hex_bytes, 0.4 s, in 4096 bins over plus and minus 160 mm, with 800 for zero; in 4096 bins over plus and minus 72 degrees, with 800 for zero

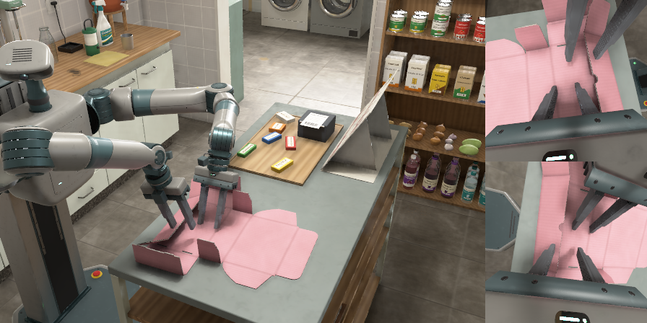R -192 941 1180, 26 96 8, 90 -21 -37, 56. L -117 973 1225, -17 89 -41, -92 1 40, 45. Base. Camera 992, -1 52 85, 100 1 0

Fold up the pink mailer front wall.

81D80975880080080091C7FB7F4807800800800A32805800801
